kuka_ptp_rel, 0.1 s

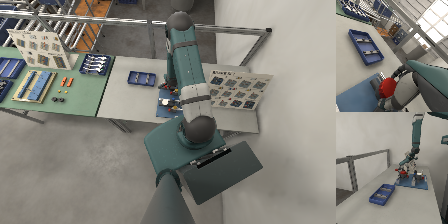R joints 13 62 117 -36 0, 522 -93 122, 0 0 -100, 97 -23 0, 42, tips 16 7 124, 15 86 125, 6 43 74. Torso joints 925. Base. Head -25 68. Camera -8 149 1002, 34 -16 -93, -42 -91 0

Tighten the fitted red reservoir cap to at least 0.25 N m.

PTP_REL {A1 -0.33, A2 -0.04, A3 0.32, A4 -0.39, A5 -0.06}
GRIP(45.9)
SET_thumb({thumb_x -1.4, thumb_y 2.4, thumb_z 0.1})
SET_index({index_x 0.0, index_y -1.6, index_z 0.0})
